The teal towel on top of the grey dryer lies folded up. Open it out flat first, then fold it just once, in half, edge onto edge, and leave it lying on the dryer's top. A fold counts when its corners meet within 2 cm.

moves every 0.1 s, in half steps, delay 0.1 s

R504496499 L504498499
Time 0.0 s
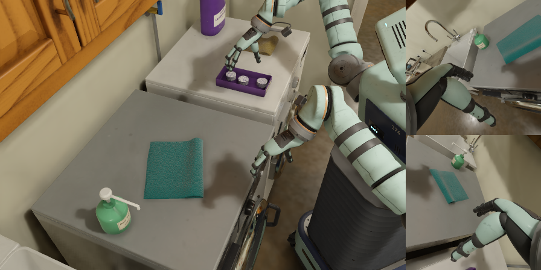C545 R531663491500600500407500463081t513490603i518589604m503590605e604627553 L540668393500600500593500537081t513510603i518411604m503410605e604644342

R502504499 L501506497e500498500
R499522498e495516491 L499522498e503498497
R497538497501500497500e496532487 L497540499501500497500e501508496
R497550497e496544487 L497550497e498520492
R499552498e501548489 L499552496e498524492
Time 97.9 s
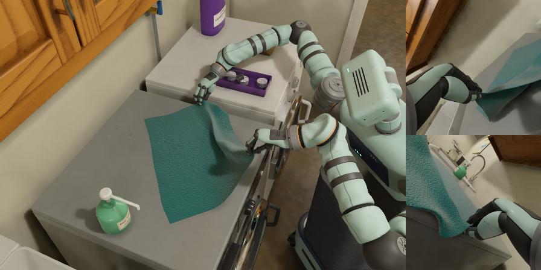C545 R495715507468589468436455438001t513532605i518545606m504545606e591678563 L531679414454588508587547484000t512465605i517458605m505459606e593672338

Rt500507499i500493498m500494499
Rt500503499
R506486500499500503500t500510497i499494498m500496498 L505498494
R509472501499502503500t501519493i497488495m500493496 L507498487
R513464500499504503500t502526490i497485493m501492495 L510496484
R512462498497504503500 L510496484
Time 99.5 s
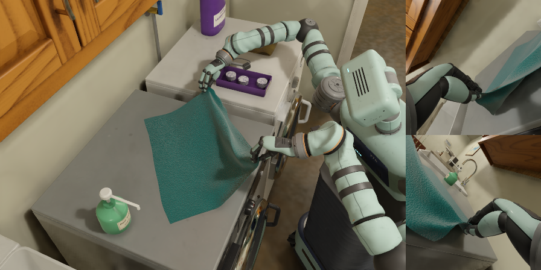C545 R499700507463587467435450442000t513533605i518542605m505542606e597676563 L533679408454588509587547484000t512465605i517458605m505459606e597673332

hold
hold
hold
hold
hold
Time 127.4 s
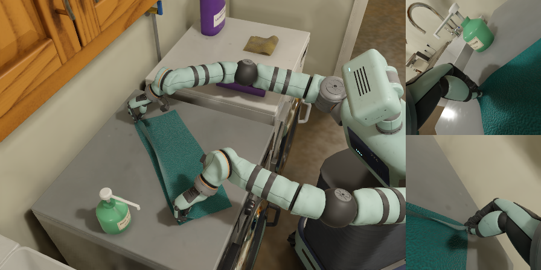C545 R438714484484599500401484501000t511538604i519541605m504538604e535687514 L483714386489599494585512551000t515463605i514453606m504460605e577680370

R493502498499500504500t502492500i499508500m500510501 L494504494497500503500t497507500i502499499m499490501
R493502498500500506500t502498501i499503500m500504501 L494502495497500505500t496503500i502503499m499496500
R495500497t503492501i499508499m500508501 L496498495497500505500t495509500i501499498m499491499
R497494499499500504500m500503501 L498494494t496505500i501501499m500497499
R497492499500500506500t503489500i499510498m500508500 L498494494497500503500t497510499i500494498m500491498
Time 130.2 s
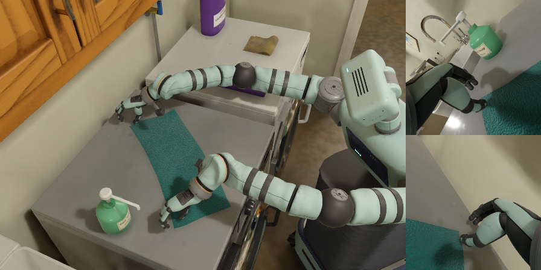C545 R431712481469595500405469501031t513518604i518562605m503562605e535688512 L476712382476596486583527548032t513483604i518438605m503438605e576680369

R488504474500500515500i500499500m500499500 L482504483491510519500t500497500i500505500m500505500
R493510485501500510500t500508498i500495499m500498499 L491510490494506514500m500505500
R500514494500500506500t500501500i500499500m500499500 L499514496496504508500t500497500i500504500
R504516499t500506498i500495499m500497499 L504516499t499500500i500501500m500501500
R504514499t500498501i500500501m500499501 L506514500t500494499i500505499m500503499
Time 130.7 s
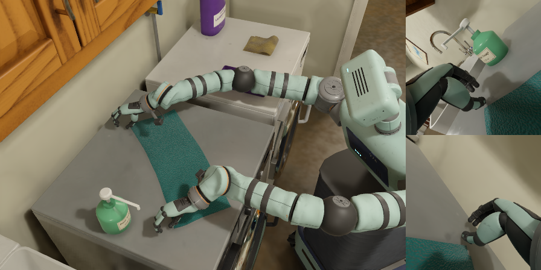C545 R427713476458591501409458501021t513524603i518557605m503559605e534691510 L471714378462591482582542539021t513478604i518444605m503444605e577681365

Rt500502500i500498500m500499500 L506508498t500501500i500501500m500501500
Rt501507499i500495499m500497500 Lt500496499i500505499m500503499
Rt500495501i500501500m500499500 Lt501490498i499508498m500504499
Rt500493501 Lt501487496i499510497m500505498
R504498499t499490502 Lt499505502i500496501m500498501
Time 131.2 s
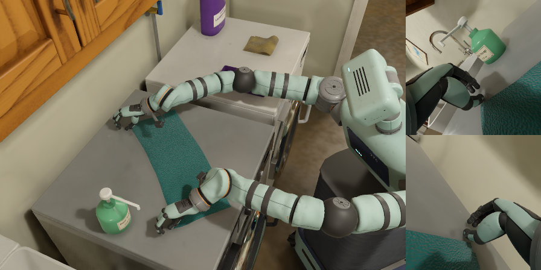C545 R427716476458591500409458501012t513529603i518553604m503556605e534692509 L472716378462591482582542539009t513471602i518450604m503448604e577682365

Rt499489502 Lt499510503
Rt500488503 L503494501
Rt500487503 Lt499509502
Rt500487502 Lt499509502
Rt500487502 Lt499509502
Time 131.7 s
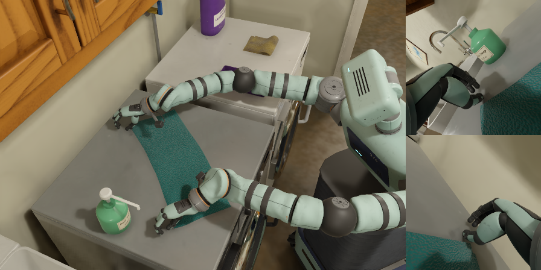C545 R427715476458591500409458501017t513527603i518556605m503556605e534692510 L471716378462591482582542539011t513470603i518446605m503446605e577683366

Rt499486502 Lt499510502
Rt499486502 L504500499t499511502
R505502503t499485502 L506500500
R508502506 L509500503t499512502
R511504509t499485502 L510502505
R511504509t498484501 L511502507t499512502
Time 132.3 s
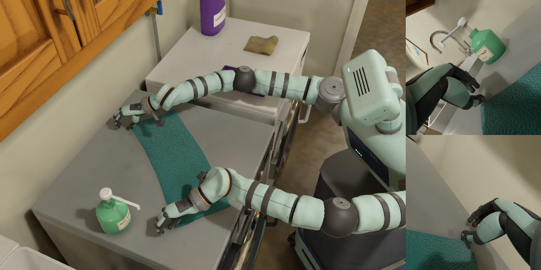C545 R428715477458591500409458501019t514524604i518556605m503556605e534692511 L472715379462591482582542539014t513473604i518446605m503446605e577682365

R509504510e504498507 L513502507t500513502
R509504510t496484501 L511502507
R511504509 L511502507t500513502
R510504512t495485501 L511504507
R510504512t494485501 L510504505t500513502
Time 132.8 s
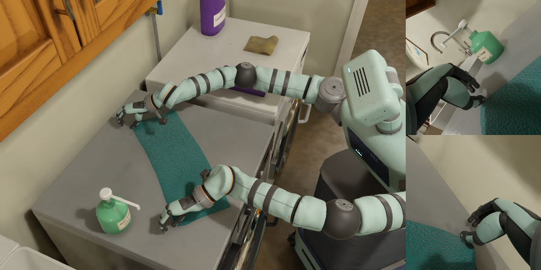C545 R430714479458591500409458501022t515522604i518556605m503556605e535690515 L474715380462591482582543539016t513475604i518446605m503446605e578681363

R509504510t494486501 L510502505
R504498507t493487501 L506496505
R501490504t493487501i500501500m500501500 L503490501t500513502i500499500m500499500
R503482501 L503482501
R505476503t496491499i500502500m500503500 L509476501t500509500i500497500m500497500
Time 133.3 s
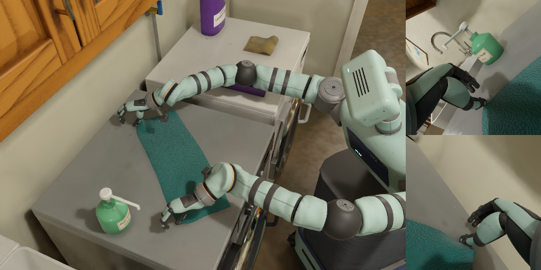C545 R431713481458591500409458501030t510514606i518557605m503557605e536690517 L475714381462591482582542539025t513483606i518446605m503445605e578680363

R514468506t499497499i500502500 L520470504t500504500
R524466509t503490499i500499500m500499500 L533468505t500500499i500499500m500499500
R531466513t504499500i500493499m500494499 L547468509i500498500m500498500e516474476
R534468517t504502499i500503500m500502500 L549470510t500498499i500498500e516470478
R523480512t502508499 L533480506t500496499
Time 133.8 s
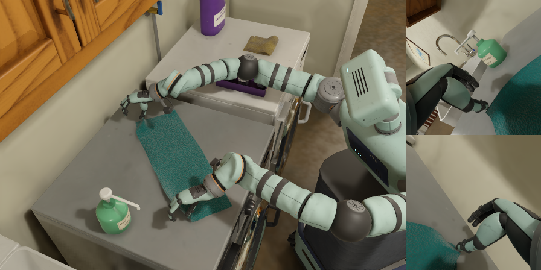C545 R436706484458591501409458501038t511504605i518555605m503556605e538687522 L483706383461590482582543539032t513487605i518443605m503443605e581675358

Rt501509499 L513492502t500494499
R501498497t501503500i500497500m500498500
Rt501508500i500490499m500494499 Lt500496500
R504496499t500505500i500501500m500501500
hold
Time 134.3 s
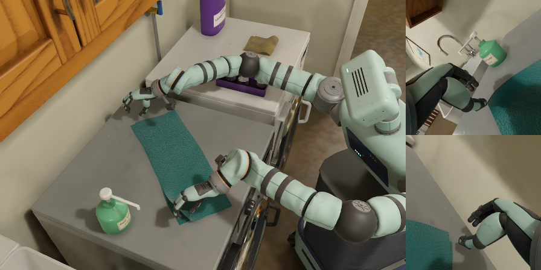C545 R437704484458591500409458501028t513515604i518555605m503556605e540685524 L485705384462591482582542539027t513481605i518441605m503441605e582672356

hold
R502496499 L504498499
hold
R504496499
hold
hold
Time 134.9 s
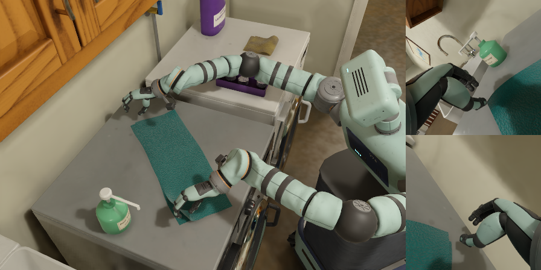C545 R437704485458591500409458501031t513517604i518561605m503561605e540685524 L485704384462591482582542539026t513480605i518441605m503441605e582672356

R535498510500492500500t500502500i500499500m500499500 L499498498
R567500519501482497500t500506499i500496499m500498499 L494498495
R574502521501480496500t500501500i500499500m500499500 L495496497
R567504519500480494500t500506499i500496499m500498499 L494498494
R557508516500478494500t500499501i500500501m500499501 L491500490
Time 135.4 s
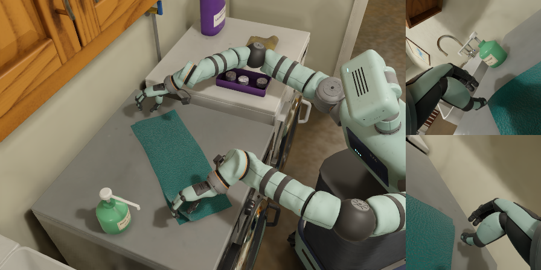C545 R449705489460591496409459490026t513520604i518559605m503560605e547684536 L483704384462591482582542539026t513480605i518441605m503441605e582672357

R548510514500480494500t500504500i500498500m500499500 L489500493
R540514513499486496500t500498501i500501501 L487500493
R535518510 L487502491
R528520508i500501500 L489500493
R521520508m500501500 L492498496
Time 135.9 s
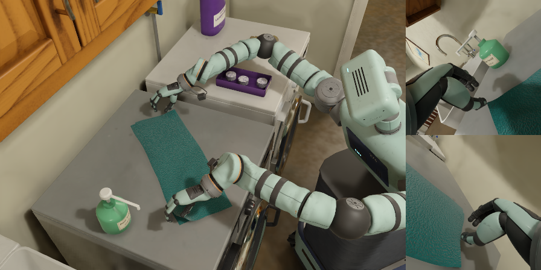C545 R460710492463592491410462479025t513521605i518559606m503558605e557681546 L479705381462591482582542539026t513480605i518441605m503441605e580674359

R516516505 L497492499
R514514504 L504484499
R514508504 L506482498
R513502502 L504484499
R512500505t500497500 L504486501
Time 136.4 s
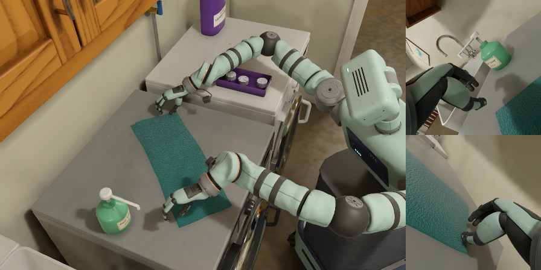C545 R464714494463593491410462479024t513523604i518559605m503559605e560680549 L478703381462591482582542539026t513480605i518441605m503441605e580674360

R512500505 L509488501
R512500505t499495500 L512488505
R514498506t499493501 L514488506
R514498506t499492501 L517490507
R514498506 L519490509
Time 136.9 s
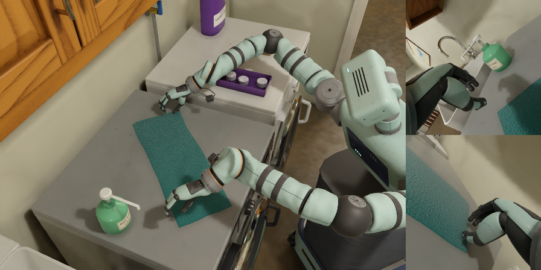C545 R467714496463593491410462479023t513523604i518559605m503559605e563679550 L480700382462591482582542539026t513480605i518441605m503441605e581673360

R514498506t498491501 L521492508
R514498506 L524494509
R514498506t498491501 L526494511
R513498507 L526494511
R510498505t498491501
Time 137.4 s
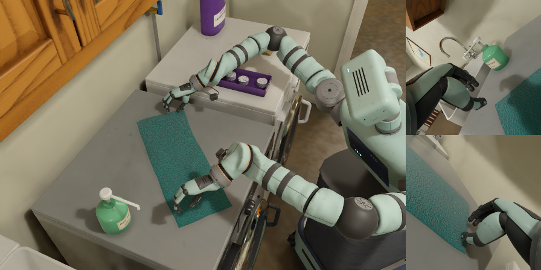C545 R470714497463593491410462479025t514521604i518559605m503559605e566677552 L486699385462591482582542539026t513480605i518441605m503441605e582670357

L507496502
Rt497492501
hold
Rt497491501
hold
Rt497491501 L502498499
L500498500
hold
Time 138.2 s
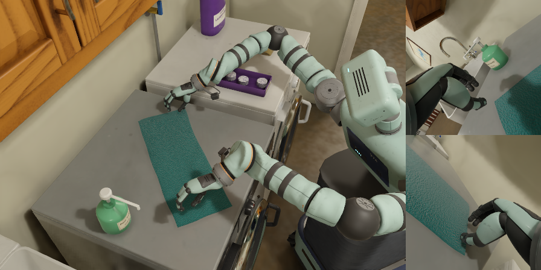C545 R471714498463593491410462479027t513520604i518559605m503559605e567676552 L487699386462591482582542539026t513480605i518441605m503441605e583670357

Rt497492501
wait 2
R502492499t496492501 L504492501
R502480499 L509488501t500502500i500498500m500497500
R503466501t497494501 L515482500t500503500i500497500e504490499
R504454501t501499500i500503500m500502500 L520476498t500502500i500498500e509484495
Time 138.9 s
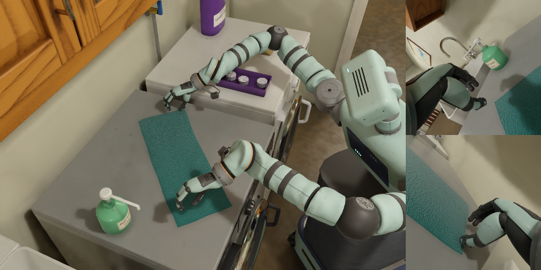C545 R471713498464593491410463479032t510514605i518559605m503559605e567676552 L487699386462591482582542539027t513480605i518441605m503441605e583670357

R509446501t503503499 L530468497502502499500t500506500i500494500m500494500
R512438505t503504499m500502500 L541462498501504497500t500502500i500498500m500498500
R519434513t502498499i500506500m500507500 L553458494503506495500t500507500i500494500m500494500
R527430519t501499500i500503500m500504500 L565454495502508493500t500501500i500499500m500499500
R532432524500498500500t500493500i500508500m500508500 L575452493503510495500t500506500i500494500m500494500
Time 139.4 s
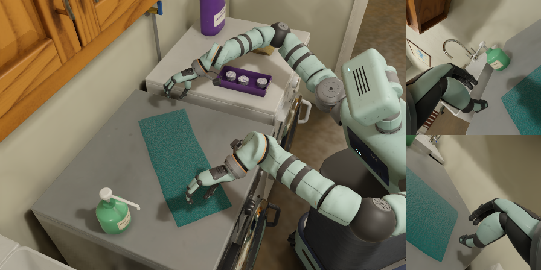C545 R473698500463593491410462479035t512515605i518562605m503562605e570673553 L496690386463591484584540537037t513485605i518436605m503436606e589663351

R537438524501498497500t500498500i500502500m500502500 L579456492503510495500t500501500i500499500m500499500
R539446524501496497500t500493500i500507500m500507500e521496508 L579460492502508493500t500507500i500494500m500494500
R542452527501494497500t500498500i500502500m500502500e524498509 L579466492502508493500t500502500i500499500m500499500e548474466
R547458530501494496500t500493500i500507500m500507500 L584468493501508496500t500507500i500493500m500493500
R550462526501496496500t500490500i500510500m500510500 L584470493501508496500t500511500i500489500m500490500
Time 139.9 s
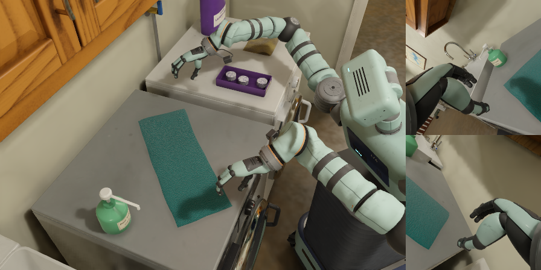C545 R483683507465593491410464475049t512508605i518570605m503571605e579670556 L517680385466593489588536530049t513491605i518430606m503430606e602655339

R534476515t500485499i500515499m500515500 L553482494t500516500i500484500m500484500
R512492505t501485498i500514499m500515500 L518494497501502497500t500515498i500486498m500485499
Ri500510499 Li500491498
hold
hold
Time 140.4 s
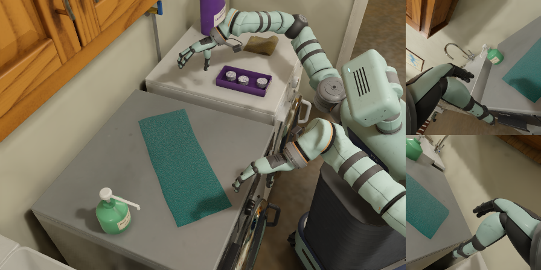C545 R489678511467594490410466474081t513492603i518588604m503588605e585669558 L528676384467594491590534527081t513509604i518414605m503412605e609652334

Rt500499500
R504494499 L506494498t500501500
L506494498
R501496497
hold
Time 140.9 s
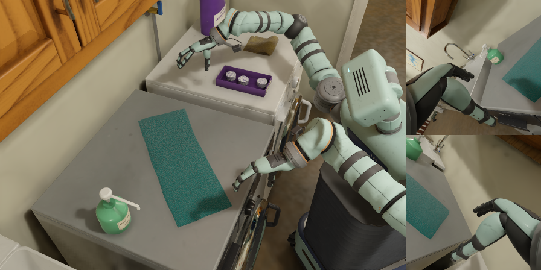C545 R489678511467594490410466474081t513489603i518589604m503589605e585669558 L529676384467594490590534527081t513511603i518414605m503411605e609652334

hold
hold
hold
hold
hold
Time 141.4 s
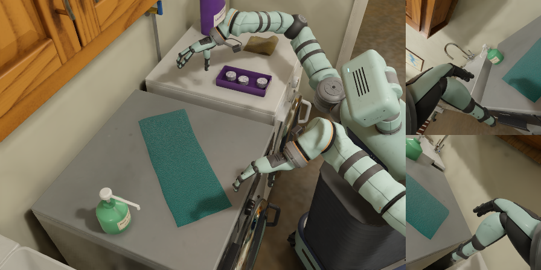C545 R489678511467594490410466474081t513489603i518589604m503589605e584669558 L529676384467594490590534527081t513511603i518414605m503411605e609652334

hold
hold
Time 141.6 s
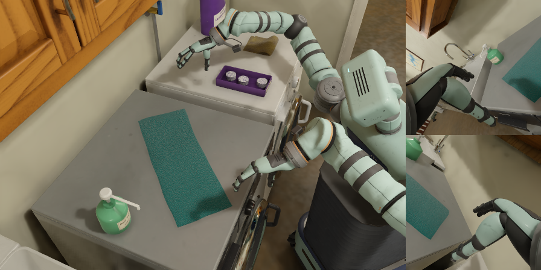C545 R489678511467594490410466474081t513489603i518589604m503589605e584669558 L529676384467594490590534527081t513511603i518414605m503411605e609652334

hold
hold
hold
hold
hold
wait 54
done
